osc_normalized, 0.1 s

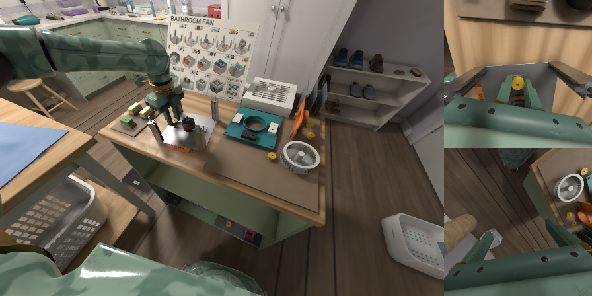R 418 -359 1114, 0 0 -100, 50 87 0, 110. L 561 300 896, 0 0 -100, 95 -30 0, 25. Base. Head 14 51. Camera 187 19 1260, 61 16 -78, 25 -97 0

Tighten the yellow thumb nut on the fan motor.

[0.000, 0.000, 0.000, 0.000, 0.000, 0.000, -1.00, 0.000, 0.000, 0.000, 0.000, 0.000, 0.000, 0.58, 0.000, 0.000, 0.000, 0.000, 0.000]
